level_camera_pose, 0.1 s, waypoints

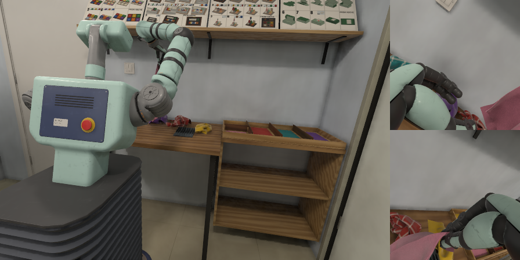R -202 -59 1176, -6 96 27, 80 -12 59, 0, tips 13 34 106, 19 42 105, 4 41 106. L -348 137 1147, 89 8 44, 44 0 -90, 34, tips 13 -16 104, 18 -62 105, 4 -63 105. Base. Camera 1158, 2 27 96, 100 -6 0
R449485544494596527580488559000t500500500i500500500m500500500 L413534537589508544544500410034t500500500i500500500m500500500 B500500500

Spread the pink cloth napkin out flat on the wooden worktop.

R450485544494596527580488559000t502526489i497484493m500492496 L413534537590509543543501410035t500501500m500501500
